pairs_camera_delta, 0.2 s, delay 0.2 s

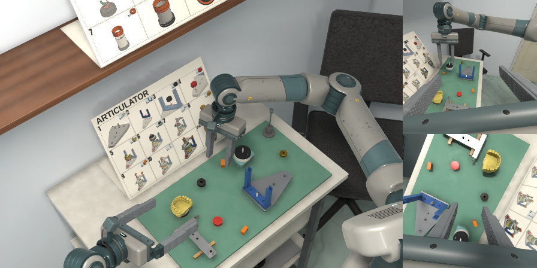R 52 70 1699, -5 72 69, -84 -40 36, 53. L -73 196 1363, 66 -32 68, 75 32 -58, 128. Camera 1522, -2 -64 -77

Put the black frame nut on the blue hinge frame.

R: position x=-55 y=+38 z=+58 rotation rx=+7.0 ry=-1.4 rz=-7.4 | L: position x=-1 y=+1 z=-1 rotation rx=+0.1 ry=+0.0 rz=+0.0
